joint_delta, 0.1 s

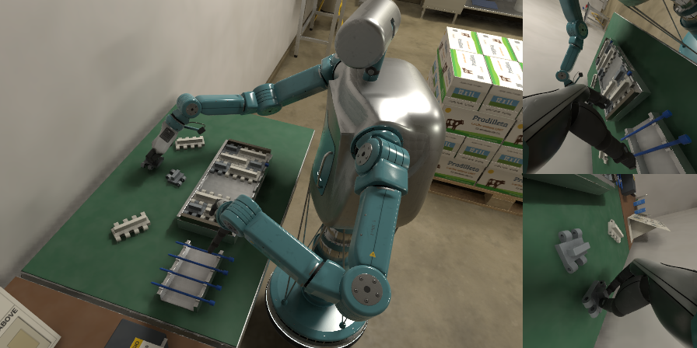R joints 58 8 -37 58 45 -52 -62, 688 -83 52, 53 -15 -84, 27 96 -1, 0, tips 15 36 124, 16 58 125, 7 44 67. L joints 29 68 -23 120 91 -61 -65, 440 272 127, 42 1 -91, 0 100 1, 96, tips 15 12 123, 21 -106 124, 4 -106 125. Torso joints 315. Base. Camera 370 902 911, -4 -74 -67, -100 -2 8

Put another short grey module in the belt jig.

R466522491643448433597500t501513495i502488496m500500498 Lt500500500i500500500m500500500 B500500500
